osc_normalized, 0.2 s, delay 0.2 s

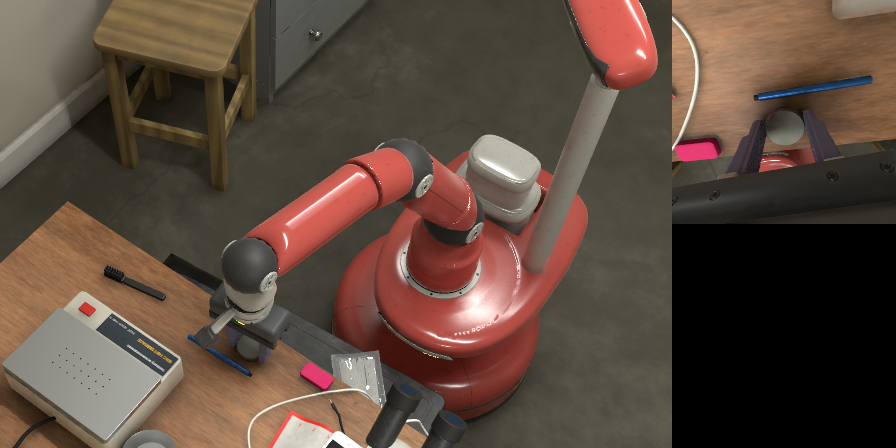R 595 -78 20, 2 0 -100, 10 -99 0, 44. Camera 1171 390 1413, -50 -29 -82, -57 82 6

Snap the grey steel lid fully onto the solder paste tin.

[0.003, 0.001, 0.001, 0.000, 0.000, 0.000, -0.02]
